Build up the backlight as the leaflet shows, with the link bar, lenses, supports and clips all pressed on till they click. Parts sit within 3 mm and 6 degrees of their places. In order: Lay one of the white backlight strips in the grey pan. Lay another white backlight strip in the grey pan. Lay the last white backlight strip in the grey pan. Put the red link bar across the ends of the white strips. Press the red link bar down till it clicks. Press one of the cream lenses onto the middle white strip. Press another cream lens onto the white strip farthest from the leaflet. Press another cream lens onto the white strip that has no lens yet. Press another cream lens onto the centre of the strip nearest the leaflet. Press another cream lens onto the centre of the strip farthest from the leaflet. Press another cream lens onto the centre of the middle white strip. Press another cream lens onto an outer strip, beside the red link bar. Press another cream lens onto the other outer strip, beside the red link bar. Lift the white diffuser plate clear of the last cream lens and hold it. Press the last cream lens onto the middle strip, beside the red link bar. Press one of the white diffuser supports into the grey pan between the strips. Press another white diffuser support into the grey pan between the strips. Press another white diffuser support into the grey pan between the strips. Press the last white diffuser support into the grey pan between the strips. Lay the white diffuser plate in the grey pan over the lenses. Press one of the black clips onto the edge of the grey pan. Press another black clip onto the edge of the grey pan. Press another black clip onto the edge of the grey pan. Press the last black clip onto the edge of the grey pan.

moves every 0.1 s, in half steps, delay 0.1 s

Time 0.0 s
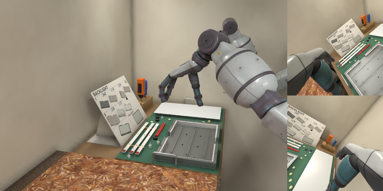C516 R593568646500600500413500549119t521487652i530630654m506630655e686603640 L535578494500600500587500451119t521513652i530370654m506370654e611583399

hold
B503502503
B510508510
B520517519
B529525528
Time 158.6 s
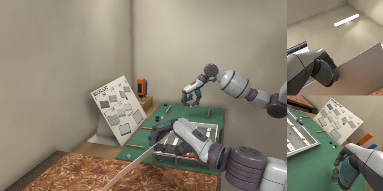C516 R569633633499600501400499496001t524543633i528572636m509555579e695626615 L508590424427550547542587473000t522453651i529437653m507436653e663599357

R479500397499476498500
R478500396497478500500
R478500396498478501500 Li498520490m499511493
R479500395498476501500
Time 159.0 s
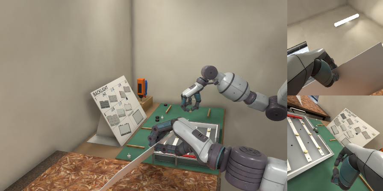C516 R565633611500600500402500479001t524543633i528572636m509555578e690629610 L508590424427550547542587473000t523453651i531437653m507436653e663599357

R481502393500476500500e469510470
R481500393499476498500e464510467 Lt502478492i499522489m502508496
R478498393497476500500
R478498396498476501500
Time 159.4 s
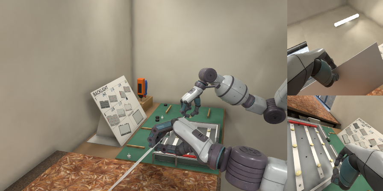C516 R560633588500600501407500462001t524543633i528572636m509555578e683631604 L508590424427550547542587473000t522453651i530437653m505437653e663599357

R481502396498476501500 Li498520489m501509494
R481500396498476501500 Li497518490m501510493
R479498395499478498500e456504458
R478500393499478498500 Li498520489m501509494
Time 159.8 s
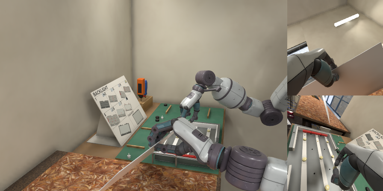C516 R556633565500600501415500447001t524543633i528572636m509555578e675631598 L508590424427550547542587473000t522454651i531438653m506436653e663599357

R478500393498478501500 Lt501477491i496518491m501510494
R479500395498480501500
R479498395498480501500e450484489
R479504395500480500500e450478499
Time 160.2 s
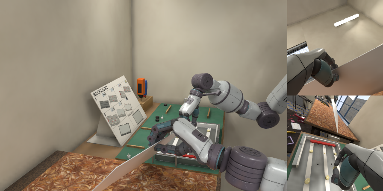C516 R551633542500600500425500434001t524543633i528572636m509555578e665631589 L508590424427550547542587473000t523454652i534438653m507436653e663599357

R479512397498482501500e452474505 Li495516491m500512493
R482524412497484500500e463478507
R490534444497488500500e478482518
R496532473e494490519 Lt502477491i496518491m501511494
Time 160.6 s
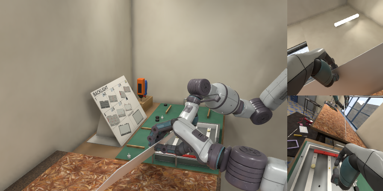C516 R547636522500600501434501425001t524543633i528572636m509555578e654626590 L508590424427550547542587473000t522454651i532438653m506436653e663599357

R500516493497498502500t501505498e502496513
hold
hold
hold
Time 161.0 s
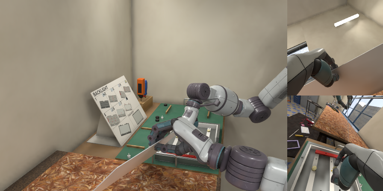C516 R547639520500600500435500424001t524543633i528572636m509555578e653624592 L508589424427550547542587473000t522454651i533438653m507436653e663599357

R501514502
R501526502
R501526502
R501518502
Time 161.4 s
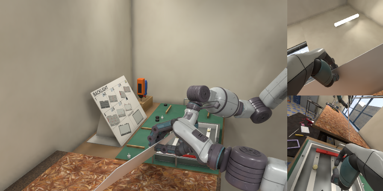C516 R547643520500600500435499424001t524543633i528572636m509555578e655625592 L508590424427550547542587473000t522454651i533438653m507436653e663599357

R500514500
R500514500 Lt503477491
R500512500
R500514500
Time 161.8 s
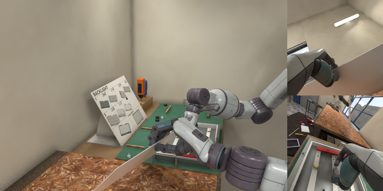C516 R547646520499600499435499424001t524542633i528572635m509555578e656626592 L508589424427550547542587473000t523454652i533438653m507436653e663599357

R501514502
R501512502
R501506502
R500500500 Lt503477491i496519490m500512493
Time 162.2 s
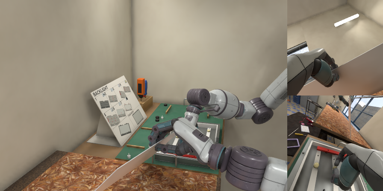C516 R547646520499600499435499424001t524542633i528572635m509555578e656626592 L508590424427550547542587473000t523454652i533438653m507436653e663599357

hold
hold
Lt505477491i500522489m500510494
hold
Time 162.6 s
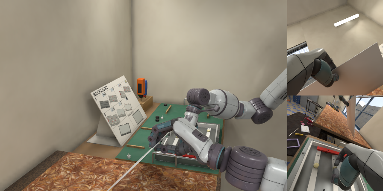C516 R547646520500600499435499424001t524542633i528572635m509555578e656626592 L508590424427550547542587473000t522454651i528437653m506438652e663599357

Rt501504499i500496498
Rt500501499i500499499
Rt500499500i500501500
Lm501508495
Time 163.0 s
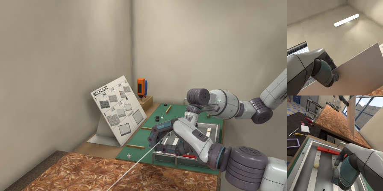C516 R547646520500600500435499424001t524542633i527572635m509555578e656626592 L508590424427550547542587473000t522454652i529437653m505438652e663599357

Rt500498500i500501500
Ri500502500
Rt500497500i500503500
Rt500498500i499504500m500499503
Rt500499500m500499507
Rm500500507
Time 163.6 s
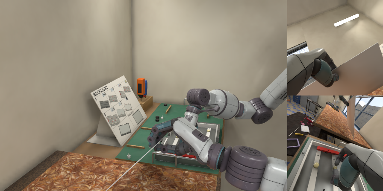C516 R547646520499600500435499424006t524539633i527576635m509555579e656626592 L508590424427550547542587473000t522454652i529437653m505437652e663599357

R501496502m500500508
R500478500500498500500m500500507
R491458501500496500500m500500506
R464450511500490500500
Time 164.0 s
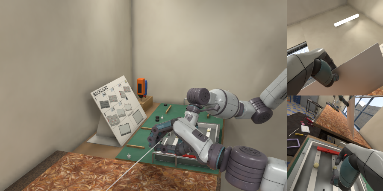C516 R547644520500600500436499423006t524539633i527577635m509554589e655625592 L508590424427550547542587473000t522454652i529437653m505437652e663599357

R436458521502484499500m500500502
R414472527500478500500e416438513
R404488531499476498500e413428519
R402496535499476498500e416430506 Lt504477491i500522488
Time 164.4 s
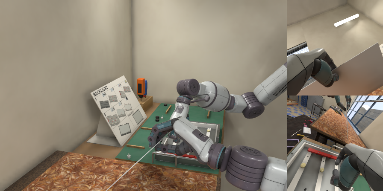C516 R535635523499600500445500417006t524539633i527577635m509554593e642616594 L508589424427550547542587473000t522454652i529437653m505437652e663599357

R404498534500476500500
R404502531500478503500
R409510527500480503500
R428524524501484502500
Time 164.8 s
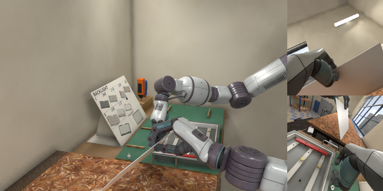C516 R514635530500600500460500408006t524539633i527577635m509554593e624601592 L508589424427550547542587473000t522454652i530438653m505437653e663599357

R453530516501490502500
R479522508501494502500
R495508503501498502500
L503496500
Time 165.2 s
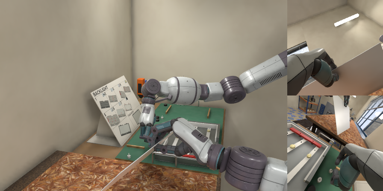C516 R503640534501600499469499405006t524539633i527577635m509554593e615593585 L507590424427550547542586473000t522454652i530438653m505437653e663599357

hold
hold
hold
R505516497
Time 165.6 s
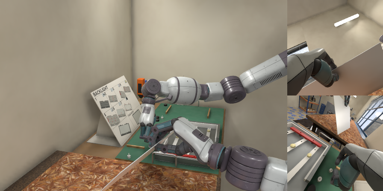C516 R503640534500600500469500405006t524539633i527577635m509554593e615593586 L508589424427550547542587473000t522454652i530438653m505437653e663599357

R509532496
R508534497
R502522499
R500514500
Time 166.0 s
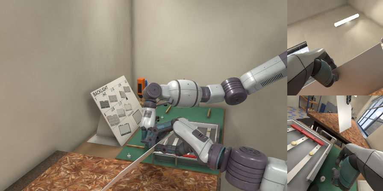C516 R504645534500600500469500405006t524539633i527577635m509554593e616596585 L508590424427550547542587473000t522454652i530438653m505437653e663599357

R500512500
R500506500
hold
hold
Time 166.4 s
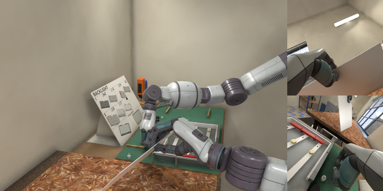C516 R504648534500600500469500405006t524539633i527577635m509554593e616596584 L508590424427550547542587473000t522454652i530438653m505437653e663599357

Rt500503500i500497500
Rt500505500i500495500
hold
Rt500503500i501495500
